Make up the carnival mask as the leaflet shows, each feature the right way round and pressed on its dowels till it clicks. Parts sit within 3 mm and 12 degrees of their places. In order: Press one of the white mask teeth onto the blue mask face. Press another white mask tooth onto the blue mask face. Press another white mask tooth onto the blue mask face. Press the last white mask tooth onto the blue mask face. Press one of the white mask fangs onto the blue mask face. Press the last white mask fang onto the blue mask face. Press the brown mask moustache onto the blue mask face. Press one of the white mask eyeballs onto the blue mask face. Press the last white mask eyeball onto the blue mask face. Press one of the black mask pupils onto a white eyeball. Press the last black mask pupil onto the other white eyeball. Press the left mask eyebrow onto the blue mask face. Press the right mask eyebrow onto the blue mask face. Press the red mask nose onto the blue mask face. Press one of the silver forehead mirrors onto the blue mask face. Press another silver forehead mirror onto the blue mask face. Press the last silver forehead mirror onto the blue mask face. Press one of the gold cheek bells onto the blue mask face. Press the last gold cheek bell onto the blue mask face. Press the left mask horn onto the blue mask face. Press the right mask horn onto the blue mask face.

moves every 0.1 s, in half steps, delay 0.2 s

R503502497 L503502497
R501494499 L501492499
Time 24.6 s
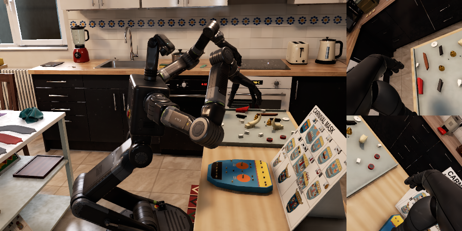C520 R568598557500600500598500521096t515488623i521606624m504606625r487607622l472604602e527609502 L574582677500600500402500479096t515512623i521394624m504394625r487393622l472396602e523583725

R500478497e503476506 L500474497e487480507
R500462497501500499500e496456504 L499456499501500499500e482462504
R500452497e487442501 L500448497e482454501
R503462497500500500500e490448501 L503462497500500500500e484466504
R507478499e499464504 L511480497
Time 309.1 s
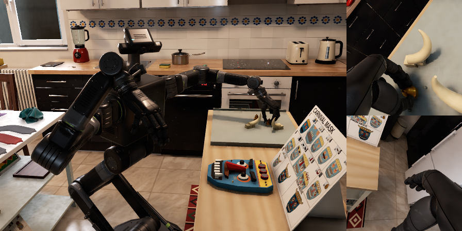C520 R479589458500600500582500443096t515488623i521606624m504606625r487607622l472604602e413598451 L625650646500600500416500554013t515470624i524443625m506440625r490459566l479461560e538599691

Lt499503501m500500501r500500502l500500501
Lt500499501i501503500m500503501l500500502
L504504501t500498501i500503501m500503501
Lt500496500i500504500m500504500
Lt500496500i500505500m500504500
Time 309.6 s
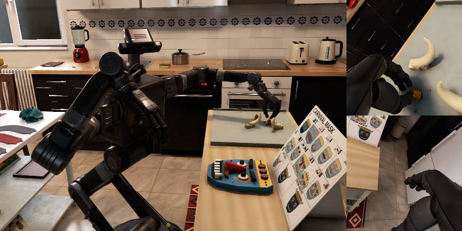C520 R479589458500600500582500443096t515488623i521606624m504606625r487607622l472604602e413598451 L625647646500600500416500554006t515465624i524445625m506445625r490460566l479461559e537598691

L504504501t500496500
Lt500496500
Lt500496500
L506504500t500498499i499502499m500502499
Lt500493497i499504498m500504498r500500498l500500498
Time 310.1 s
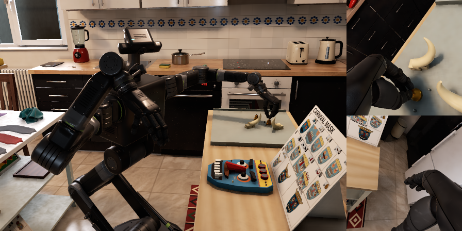C520 R479589458500600500582500443096t515488623i521606624m504606625r487607622l472604602e413598451 L625647646500600500416500554000t515460624i524449626m506449625r490460566l479461559e537598691

Lt501492497i498504498r500500497l501500497
L506500506t501494498i499502499m499502499l501500498
L510492513500502500500t500503500i501494501m500493500r499500500l501500500
L514488517t500513500i501488501m501484501r500500502l500500502
L515492519t500516501i500484501m500487500r500500502
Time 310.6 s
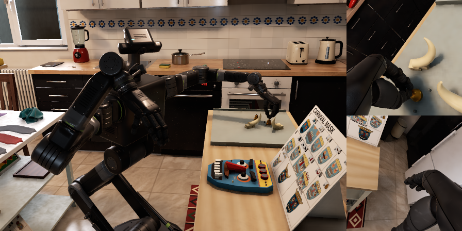C520 R479589458500600500582500443096t515488623i521606624m504606625r487607622l472604602e413598451 L626647646500600500416500554000t515459624i523450625m506450625r490460564l479461557e538598691

L513500513i500487500m500488500l500500502
L510502507r500500501
hold
hold
hold
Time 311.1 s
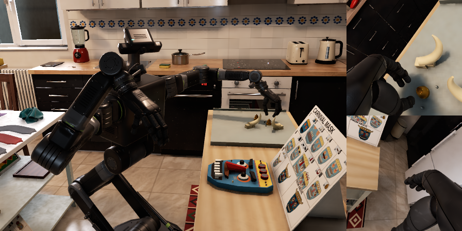C520 R479589458500600500582500443096t515488623i521606624m504606625r487607622l472604602e413598451 L628645649500600500416500555027t515474625i524433625m507432625r490460566l479461560e538598690

L497518494
L492532489
L489542486499500501500
L493540490
L497534494
L501526499
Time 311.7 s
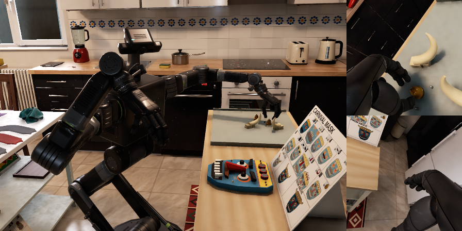C520 R479589458500600500582500443096t515488623i521606624m504606625r487607622l472604602e413598451 L626650647500600500416500555028t515475625i524432625m507432625r490460566l479461560e537599691

hold
hold
hold
L504506501500498500500t500496500i499503500m500502500
Lt500494500i499505500m500504500
Lt500494500i500505500m500504500
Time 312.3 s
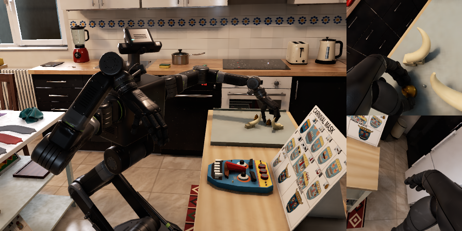C520 R479589458500600500582500443096t515488623i521606624m504606625r487607622l472604602e413598451 L625653646500600500416500555028t515475625i524432625m507432625r490460566l479461560e537599691

Lt500495500i500505500m500504500
Lt500495500i500505500m500504500
Lt499500500i500506500m500505501
L504500501t500497499i500502499m500501500
L504492501t501492497i499503498m499502498r500500498l500500498
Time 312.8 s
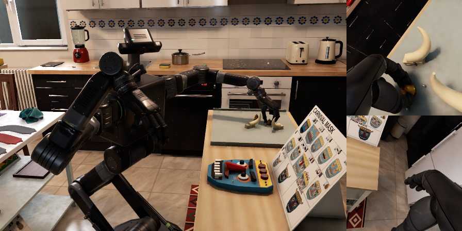C520 R479589458500600500582500443096t515488623i521606624m504606625r487607622l472604602e413598451 L625654646500600500416500554016t515469625i524439626m507437626r490460566l479461560e537599691

L504474501t501488497r500500497
L503460500m500503498l501500497
L503466500t501491498i499505499m500504499r500500497
Lr500500497l501499497
Lr500500497
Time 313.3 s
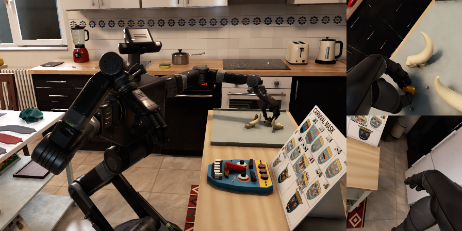C520 R479589458500600500582500443096t515488623i521606624m504606625r487607622l472604602e413598451 L625648646500600499416500554014t515467624i524438625m506436625r490460563l479461557e537598691

Lm500505498r500500497l500500498
Lr500500497l500500498
L501492496
L494474486r499499498l500499498
L483452469500502500500
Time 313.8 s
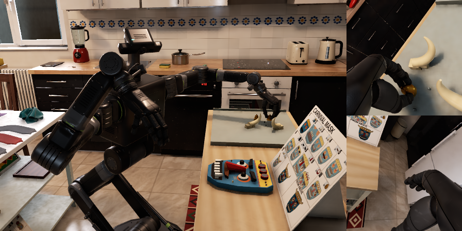C520 R479589458500600500582500443096t515488623i521606624m504606625r487607622l472604602e413598451 L625647646500600500416500554014t515467624i524439626m506437625r491460559l479460553e537598691

L471438447
L455432423r500499499l500499499
L441436403501502501500
L433450392501504501500
L429462382r500499499
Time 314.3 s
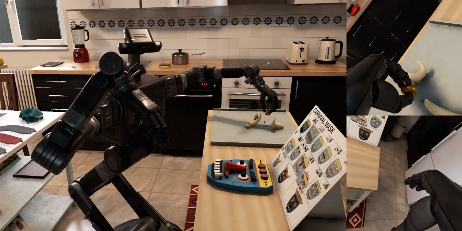C520 R479589458500600500582500443096t515488623i521606624m504606625r487607622l472604602e413598451 L616632632500600500416500555014t515467624i524439626m506437625r490458557l478459551e537598691

L428476381499504501500
L425488378499504501500
L426498379
Re476498504 L426504379499504501500e548480455
L425510378e556474445
